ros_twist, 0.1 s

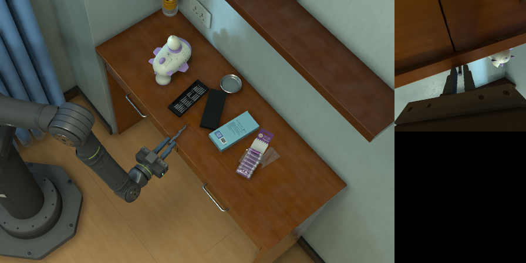R 82 -643 4, 85 -53 0, 53 85 0, 16. Camera -712 -754 1701, 45 1 -89, 11 -99 4

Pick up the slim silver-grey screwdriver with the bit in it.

twist: {linear: {x: 0.000, y: 0.000, z: 0.000}, angular: {x: 0.00, y: 0.00, z: 0.00}}
gripper: {position: 0.000}
